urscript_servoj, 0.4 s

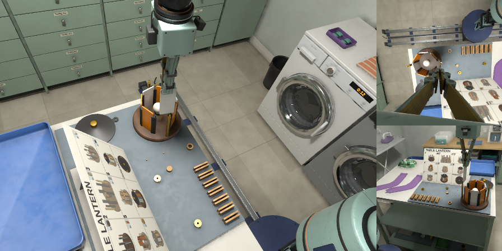R joints 59 33 93 0 56 -46, 441 -679 1122, -1 3 -100, 22 97 2, 2. Torso joints 155. Camera 713 -229 1686, -38 -43 -82, -87 48 15
servoj([1.0290, 0.5834, 1.6150, 0.0079, 0.9710, -0.8108])
rq_move(251)
set_torso([0.155])

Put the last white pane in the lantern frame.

servoj([1.0291, 0.6045, 1.6382, 0.0007, 0.9007, -0.8065])
rq_move(255)
